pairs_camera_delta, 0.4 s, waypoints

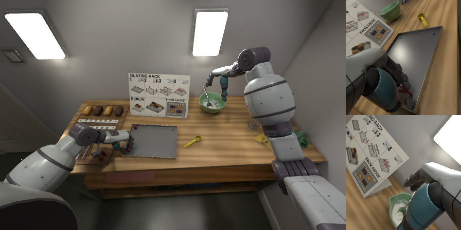R 240 -135 735, 0 68 73, -43 -66 62, 119, tips 21 -14 152, 30 130 154, 6 130 155. L -263 189 750, 4 69 72, -75 50 -43, 7, tips 22 -43 153, 33 -70 154, 9 -71 154. Base. Camera 726, 0 -68 -73

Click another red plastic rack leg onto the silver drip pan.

R: position x=+0 y=+0 z=+0 rotation rx=+0.0 ry=+0.4 rz=+0.2 thumb thumb_x=+0 thumb_y=+0 thumb_z=+0 index index_x=+0 index_y=+0 index_z=+0 middle middle_x=+0 middle_y=+0 middle_z=+0 | L: position x=-1 y=+7 z=+6 rotation rx=+0.0 ry=+0.0 rz=+0.0 grip=-7 thumb thumb_x=+2 thumb_y=-16 thumb_z=-5 index index_x=-2 index_y=+9 index_z=-4 middle middle_x=-1 middle_y=+8 middle_z=-3 | base forward=-1 left=-1 turn_left=+0.0
